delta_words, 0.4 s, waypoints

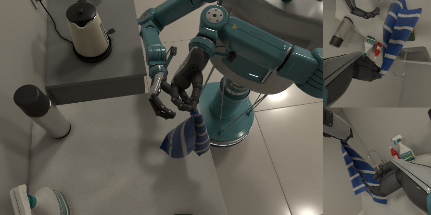R 63 694 322, 68 17 -71, -69 -19 -70, 22, tips 15 28 124, 21 65 125, 4 65 125. L 83 494 237, 9 -15 -98, 79 -59 16, 0, tips 13 -47 124, 22 -51 126, 3 -51 125. Camera 1749, 2 90 43, 100 -3 0

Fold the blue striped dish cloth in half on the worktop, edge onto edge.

R right 22 down 12 near 32 tipnear 1 cw 7 tipright 5 close 1t500500500m500501500 L right 0t508463478i495529483m502514491
